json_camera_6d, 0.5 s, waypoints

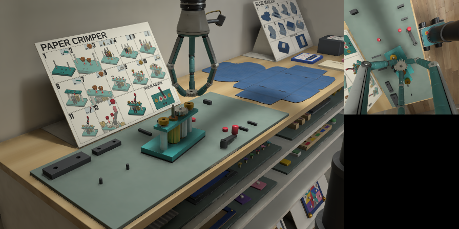R 52 -61 953, 1 92 40, -2 40 -92, 30, tips 0 -21 198, 18 8 198, -21 11 199. Base. Camera 485, -1 -92 -40
{"arm": {"position": [0.052, -0.061, 0.953], "rotation": [1.000, -0.007, -0.020, -0.015, 0.397, -0.918], "gripper": 0.030, "thumb": [0.000, -0.021, 0.198], "index": [0.018, 0.008, 0.198], "middle": [-0.021, 0.011, 0.199]}, "base": [0.000, 0.000, 0.000]}

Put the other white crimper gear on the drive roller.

{"arm": {"position": [-0.010, -0.052, 0.914], "rotation": [0.999, -0.023, 0.039, 0.045, 0.391, -0.919], "gripper": 0.015, "thumb": [0.000, -0.015, 0.196], "index": [0.008, 0.004, 0.195], "middle": [-0.010, 0.003, 0.195]}, "base": [0.000, 0.000, 0.000]}
